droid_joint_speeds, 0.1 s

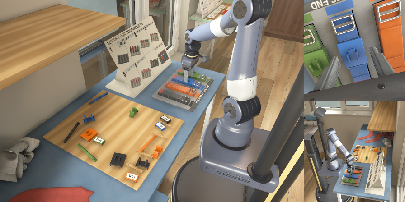R joints 41 17 103 0 59 -33, 326 -234 56, 0 0 -100, 14 99 0, 55. Torso joints 325. Base. Camera 138 769 698, 28 -73 -63, -93 -37 0

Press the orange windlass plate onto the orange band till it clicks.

[-0.47, -0.21, -0.05, 0.00, 0.25, 0.19, 0.72, -0.001, 0.000, 0.000, 0.00]
